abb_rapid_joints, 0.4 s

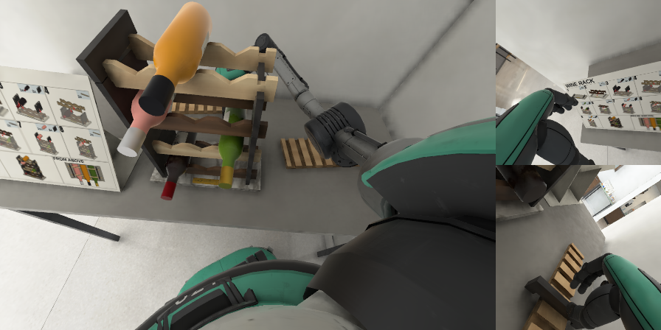R joints 59 25 -20 52 73 -72 -81, 679 -239 77, 29 8 -95, 30 94 17, 20, tips 15 29 124, 24 64 125, 6 64 125, -10 40 66, -21 39 60. L joints 77 55 -15 103 63 -115 21, 485 355 426, 0 0 -100, -100 0 0, 96, tips 15 12 123, 21 -106 124, 4 -106 125, -13 -107 122, -28 -104 102. Torso joints 225. Base. Head -27 50. Camera 130 -35 501, 45 -29 -84, -45 -89 7
T_ROB_R: MoveAbsJ [58.6,24.9,-19.7,51.6,73.1,-72.2,-81.0], vmax, fine, tool0;
T_ROB_R: g_MoveTo 19.7;
T_ROB_R: Set_thumb [14.9,29.4,124.5];
T_ROB_R: Set_index [24.0,63.9,125.2];
T_ROB_R: Set_middle [6.2,64.2,124.7];
T_ROB_R: Set_ring [-10.0,40.5,65.9];
T_ROB_R: Set_little [-21.4,38.9,59.8];
T_ROB_L: MoveAbsJ [76.8,55.0,-14.8,103.3,63.5,-115.3,21.4], vmax, fine, tool0;
T_ROB_L: g_MoveTo 96.0;
T_ROB_L: Set_thumb [15.0,12.0,123.1];
T_ROB_L: Set_index [21.1,-105.7,124.2];
T_ROB_L: Set_middle [4.0,-106.2,125.3];
T_ROB_L: Set_ring [-12.6,-106.9,121.5];
T_ROB_L: Set_little [-28.1,-104.4,102.2];
Set_torso [224.9];
Set_base [0.0,0.0,0.0];
Set_head [-26.9,50.0];

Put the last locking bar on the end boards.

T_ROB_R: MoveAbsJ [61.3,23.2,-19.9,45.4,73.1,-71.2,-84.5], vmax, fine, tool0;
T_ROB_R: g_MoveTo 20.1;
T_ROB_R: Set_thumb [14.8,28.6,124.3];
T_ROB_R: Set_index [24.0,63.8,125.2];
T_ROB_R: Set_middle [6.2,64.1,124.8];
T_ROB_R: Set_little [-21.1,39.1,59.5];
T_ROB_L: MoveAbsJ [76.6,55.0,-14.8,103.2,63.5,-115.2,21.3], vmax, fine, tool0;
Set_head [-26.8,50.0];
